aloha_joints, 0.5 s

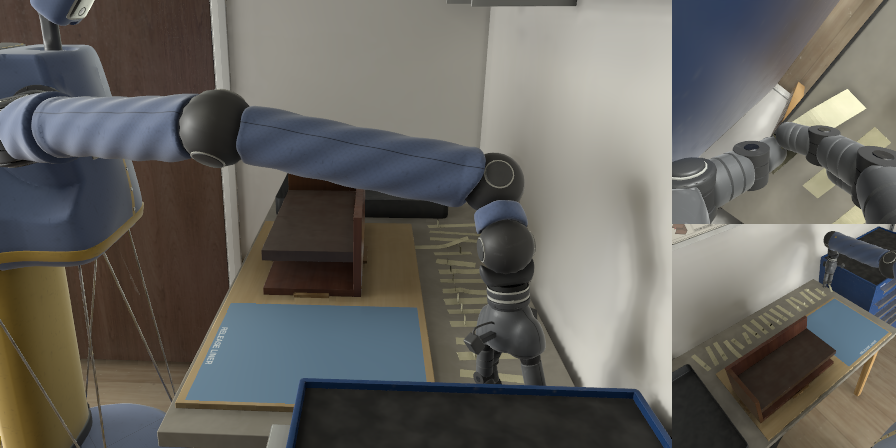R joints 101 32 -133 33 -68 31 -27, 1029 -653 58, 12 -7 -99, -56 82 -12, 12, tips 0 -9 177, 15 3 174, -15 46 178. Torso joints 609. Base. Camera 815 -1462 649, -6 94 -34, 100 7 0
[1.762, 0.550, -2.324, 0.579, -1.183, 0.549, -0.472, 0.08, 0.000, -0.009, 0.177, 0.015, 0.003, 0.174, -0.015, 0.046, 0.178, 0.609, 0.000, 0.000, 0.000]

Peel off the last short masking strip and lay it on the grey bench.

[1.720, 0.526, -2.321, 0.501, -1.166, 0.626, -0.490, 0.06, 0.000, -0.008, 0.176, 0.015, 0.000, 0.172, -0.015, 0.046, 0.178, 0.609, 0.000, 0.000, 0.000]
